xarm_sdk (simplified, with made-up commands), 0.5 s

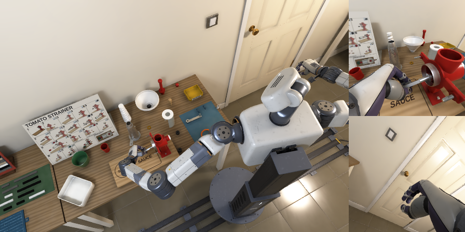R 476 -397 1124, 37 8 -93, 91 19 38, 8, tips 15 35 125, 23 59 125, 6 59 125, -10 40 66, -22 39 60. L 234 621 921, 16 -55 -82, -96 -28 0, 0, tips 15 -40 124, 24 -51 126, 6 -51 125, -10 -40 66, -21 -39 59. Base. Camera -349 435 2270, 51 -2 -86, -17 -98 -7
right.set_servo_cartesian([476.4, -396.9, 1124.3, 157.8, -0.1, 101.9])
right.set_gripper_position(75)
right.move_thumb(15.5, 35.3, 124.6)
right.move_index(23.4, 58.7, 125.3)
right.move_middle(6.1, 58.8, 125.4)
right.move_ring(-9.6, 40.2, 66.3)
right.move_little(-21.6, 39.1, 60.0)
left.set_servo_cartesian([234.1, 621.5, 921.4, 179.8, -35.0, -73.4])
left.set_gripper_position(0)
left.move_thumb(15.2, -40.2, 124.5)
left.move_index(24.2, -51.5, 125.9)
left.move_middle(6.5, -50.9, 124.8)
left.move_ring(-9.9, -40.0, 65.8)
left.move_little(-21.4, -38.8, 59.4)
base.move(0.0, 0.0, 0.0)

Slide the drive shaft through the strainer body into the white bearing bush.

right.set_servo_cartesian([476.1, -397.3, 1124.4, 157.8, -0.1, 101.9])
right.set_gripper_position(77)
right.move_index(24.0, 59.0, 125.3)
right.move_middle(6.1, 58.7, 125.4)
right.move_ring(-9.7, 40.2, 66.4)
right.move_little(-21.4, 39.2, 60.1)
left.set_servo_cartesian([233.5, 618.6, 944.5, 179.8, -35.1, -73.4])
left.move_thumb(16.7, -52.3, 119.4)
left.move_index(21.0, -41.2, 122.0)
left.move_middle(5.8, -44.7, 122.0)
left.move_ring(-9.8, -40.3, 60.7)
left.move_little(-20.5, -39.4, 54.7)
base.move(0.0, 0.2, 0.0)
